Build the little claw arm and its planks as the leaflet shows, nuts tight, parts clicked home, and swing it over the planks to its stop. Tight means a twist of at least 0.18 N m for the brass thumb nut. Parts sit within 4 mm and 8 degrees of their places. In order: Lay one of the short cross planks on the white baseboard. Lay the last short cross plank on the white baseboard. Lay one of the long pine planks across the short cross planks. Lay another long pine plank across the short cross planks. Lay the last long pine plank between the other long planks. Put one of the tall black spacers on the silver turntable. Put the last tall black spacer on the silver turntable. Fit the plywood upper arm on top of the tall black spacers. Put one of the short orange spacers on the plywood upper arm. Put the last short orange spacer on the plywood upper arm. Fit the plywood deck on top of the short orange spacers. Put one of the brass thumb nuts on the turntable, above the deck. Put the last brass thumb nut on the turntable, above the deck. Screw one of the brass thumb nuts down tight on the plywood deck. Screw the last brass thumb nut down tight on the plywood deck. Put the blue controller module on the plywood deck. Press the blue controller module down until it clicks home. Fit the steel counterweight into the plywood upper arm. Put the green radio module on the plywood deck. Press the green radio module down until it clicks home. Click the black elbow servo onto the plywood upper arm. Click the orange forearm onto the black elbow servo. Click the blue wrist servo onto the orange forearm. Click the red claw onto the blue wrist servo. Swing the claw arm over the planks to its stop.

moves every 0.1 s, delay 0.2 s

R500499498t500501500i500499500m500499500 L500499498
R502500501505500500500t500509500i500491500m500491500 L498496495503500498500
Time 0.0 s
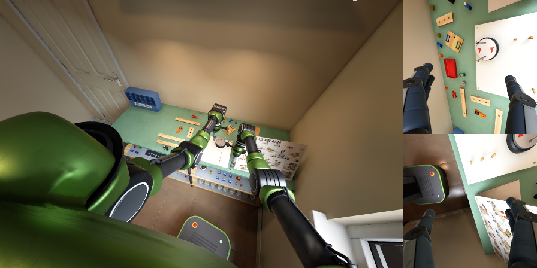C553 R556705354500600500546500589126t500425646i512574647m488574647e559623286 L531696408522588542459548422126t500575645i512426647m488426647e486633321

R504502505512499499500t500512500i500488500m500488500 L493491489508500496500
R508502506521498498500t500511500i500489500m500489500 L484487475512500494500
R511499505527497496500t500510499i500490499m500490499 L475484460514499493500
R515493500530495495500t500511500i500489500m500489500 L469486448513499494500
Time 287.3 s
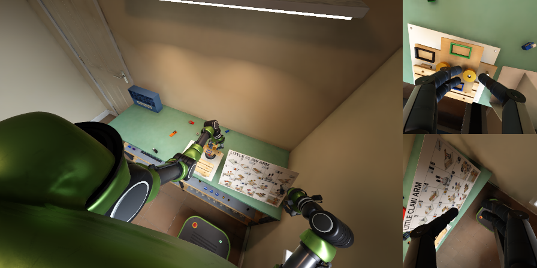C553 R596668283513597522521519404041t500470645i512528647m488529647e539655198 L525718384488599501599512488030t500524645i512477646m488477646e477645308

L499501500501439499500
L500503501501447499500
L500504500501462499500t500495500i500505500m500505500
L500503500501479500500
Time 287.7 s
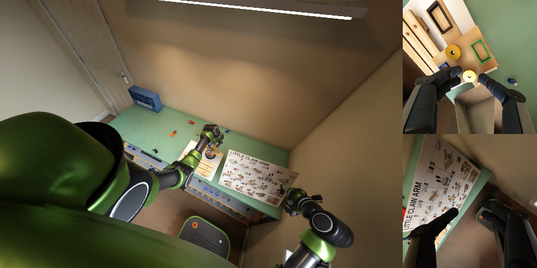C553 R596668283513597522521519404041t500470645i512528647m488529647e539655198 L525718385491599493580511559030t500524645i512477646m488477646e476648302

Lt500495500m500505500
L500500499501498500500t500495500i500505500m500505500
Lt500495500i500505500m500501500
Lt500495500i500499500
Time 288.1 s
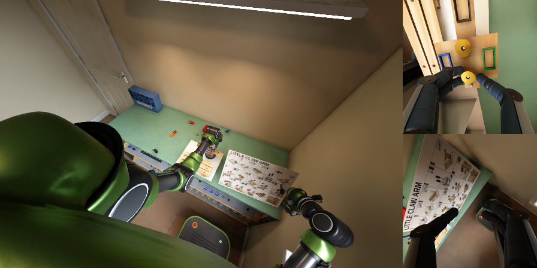C553 R596668283513597522521519404041t500470645i512528647m488529647e539655198 L525719385494599492563510577022t500520645i512481647m488481647e476648301

Lt500495498i500505498m500505498
Lt500489495i500510496m500511496
Lt500484492i500515494m500515494
Lt500485493i500514495m500514495
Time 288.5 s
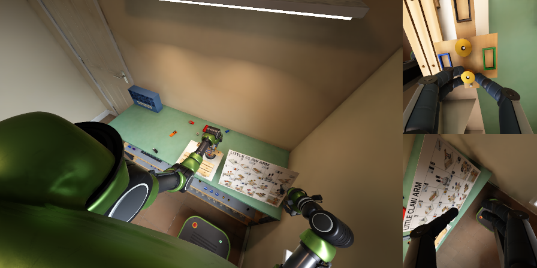C553 R596668283513597522521519404041t500470645i512528647m488529647e539655198 L525719385494600492563510577017t500516645i512482647m488482646e476648301

L499499498500506500500i500514495m500514495
L500499498500517500500
L500499497500532500500
L500499497500545500500
L500499498500553500500
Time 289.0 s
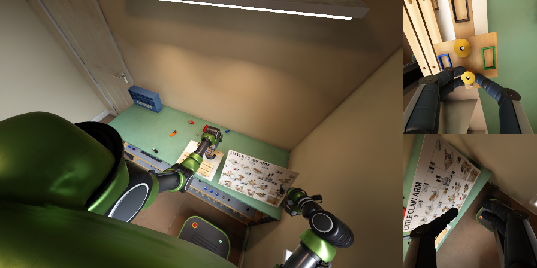C553 R596668283513597522521519404041t500470645i512528647m488529647e539655198 L525720385493599493571510570015t500516644i512483646m488483646e476648301

L500499498500557500500t500485494m500511497
L499499498500558500500
L499499497499558500500
L499499498499558500500
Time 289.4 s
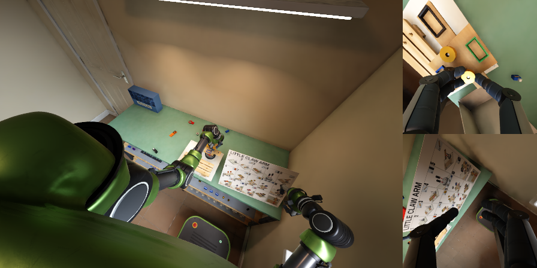C553 R596668283513597522521519404041t500470645i512528647m488529647e538655198 L525720384489599499598511516014t500516644i512484646m488484646e477646307

L498499498499558500500
L498499498499559500500
L498499498499559500500
L498499498499559500500
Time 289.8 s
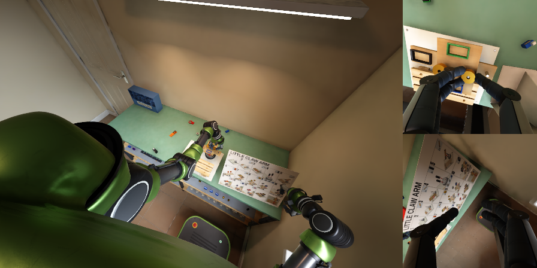C553 R596668283513597522521519404041t500470645i512528647m488529647e538655198 L525720384491599506586511450014t500516644i512484646m488484646e480640315

L497499499499558500500
L497499499500558500500
L497499499500558501500
L497499500500559501500
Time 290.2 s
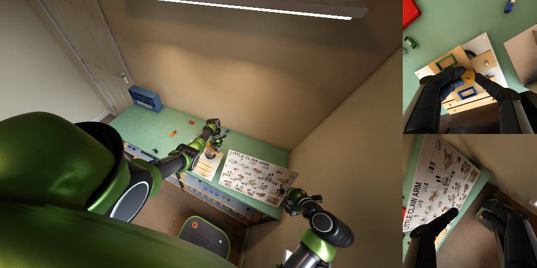C553 R596668283513597522521519404041t500470645i512528647m488529647e539655198 L525720384497599510534510406014t500516644i512484646m488484646e485633322

L497499500500559501500
L497499500500559501500
L497499500500558501500
L498499501501558501500
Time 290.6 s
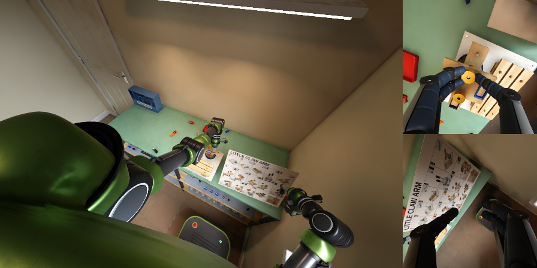C553 R596668283513597522521519404041t500470645i512528647m488529647e539655198 L524720384504599509466510406014t500516644i512484646m488485646e490629325

L498499501501558501500
L498499501501559501500
L499499501501559501500
L499499502501559501500
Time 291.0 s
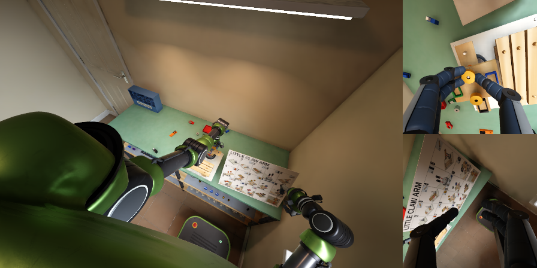C553 R596668283513597522521519404041t500470645i512528647m488529647e538655198 L524720384509599505419511442014t500516644i512484646m488484646e491630322

L500499502501559500500
L500499502501559500500
L500499501502559500500
L501499501502559500500
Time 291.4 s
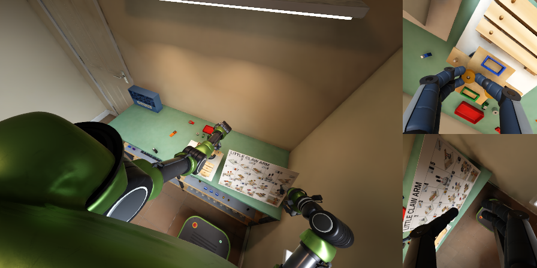C553 R596668283513597522521519404041t500470645i512528647m488529647e539655198 L524720384511599497402511516014t500516644i512484646m488485646e489638313

L501499501502559500500
L501499501502559500500
L501499500502558499500
L501499500501558499500
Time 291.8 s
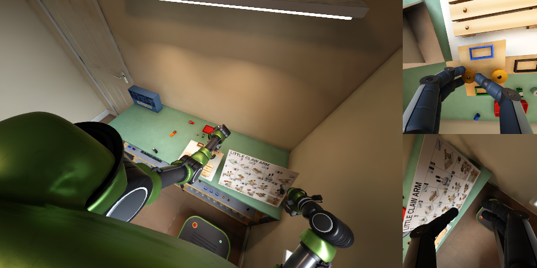C553 R596668283513597522521519404041t500470645i512528647m488529647e539655198 L524720385507599491435511575014t500516644i512484646m488484646e484644305

L501499500501558499500
L501499500501555500500
L501499499502547499500m500511495
L501499499502534499500
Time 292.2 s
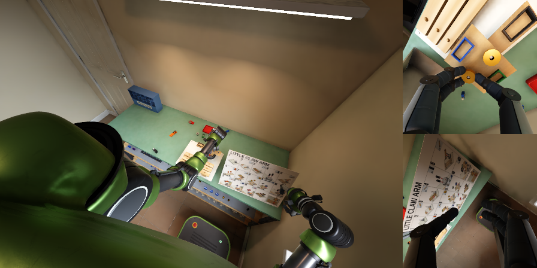C553 R596668283513597522521519404041t500470645i512528647m488529647e538655197 L525720385500599488498512599014t500516644i512484646m488485646e479648301

L500499500501519499500
hold
Lt500491497i500508497m500508497
Lt500490497i500509497
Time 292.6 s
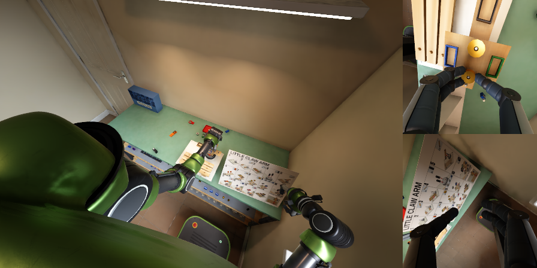C553 R596668283513597522521519404041t500470645i512528647m488529647e539655198 L525720385496599490535510593014t500516644i512484646m488484646e477648300

Lt500491497
hold
Lt500493498i500507498m500506498
Lt500498499i500502499m500502499
Lt500501500i500499500m500499500
Lt500502500i500498500m500498500
Lt500503500i500497500m500497500
Lt500504500i500496500m500496500
Lt500504500
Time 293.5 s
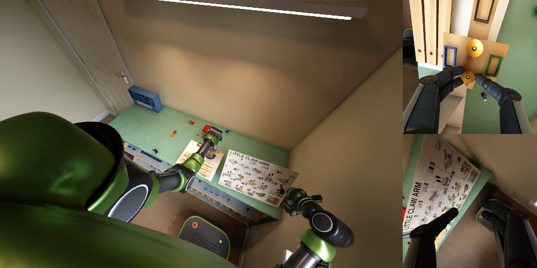C553 R596668283513597522521519404041t500470645i512528647m488529647e539655198 L525720385496599491535510593018t500517645i512481647m488482646e477648300

Lt500504500
Lt500503500
hold
L500499499500498500500
L499496499500487500500t500503501
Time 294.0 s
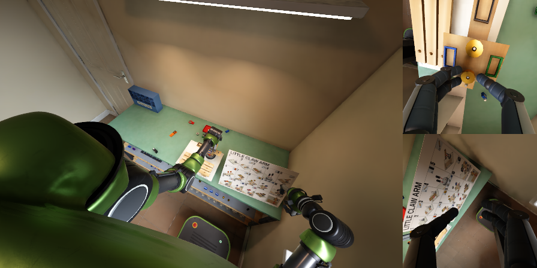C553 R596668283513597522521519404041t500470645i512528647m488529647e539655198 L525720385496599490535510593026t500521644i512478647m488478646e477648300

L499494499500473500500
L498494499500456500500
L498497499499444500500t500501500
L497498499499437500500
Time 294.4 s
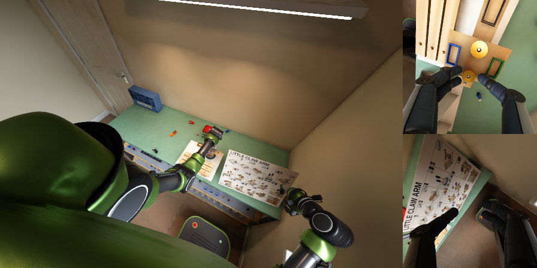C553 R596668283513597522521519404041t500470645i512528647m488529647e539655198 L525718385499599489510511599029t500524645i512478647m488478646e478648300

L498498500499435500500
L498499499500434500500
L498499499499434500500m500499500
L498499498499434499500
